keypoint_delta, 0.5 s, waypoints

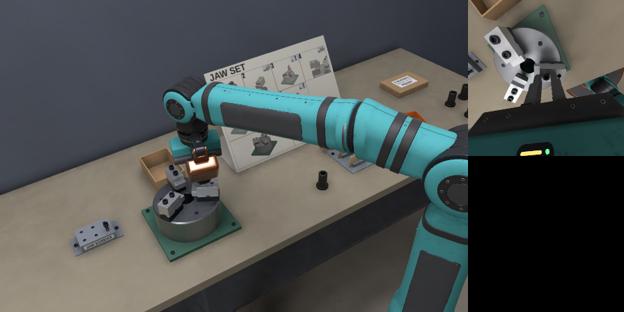R -133 711 820, 0 100 0, 97 0 25, 19. Camera 858, -5 62 78, 100 7 0

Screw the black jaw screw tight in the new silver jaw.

R500500500519500506483500495
